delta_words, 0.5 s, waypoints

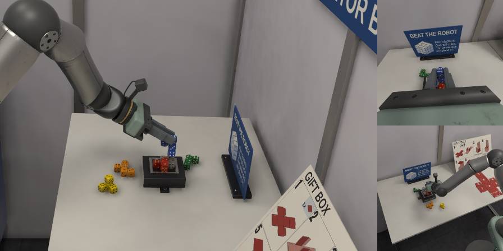R 13 708 1224, 85 52 9, 11 0 -99, 18. Base. Camera 843, 4 48 88, 100 -9 0

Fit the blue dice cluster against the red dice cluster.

R right 1 down 4 away 2 tipright 1 close 7 B500500500
